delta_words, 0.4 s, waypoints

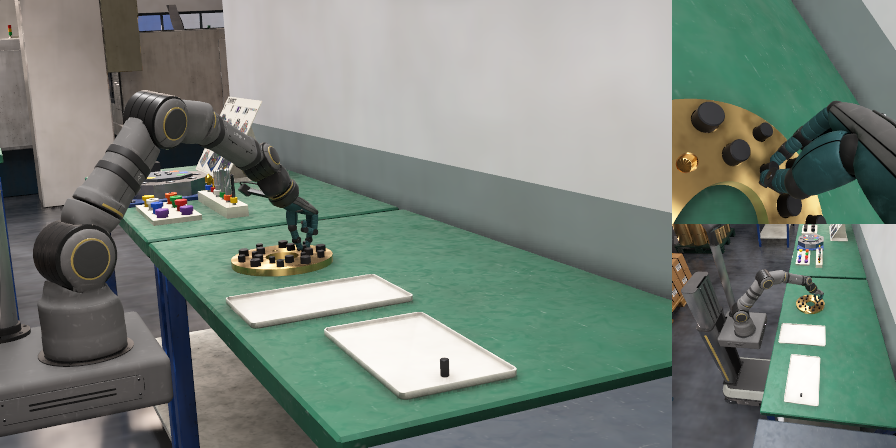R -90 411 1808, 0 100 0, 77 0 64, 2, tips 13 28 105, 13 48 106, 6 37 53. Base. Camera 441, -1 20 98, 100 5 0

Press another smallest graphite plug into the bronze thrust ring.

R right 3 up 15 near 4 tipright 1 open 1t500499500i500501500m500500500 B501500500
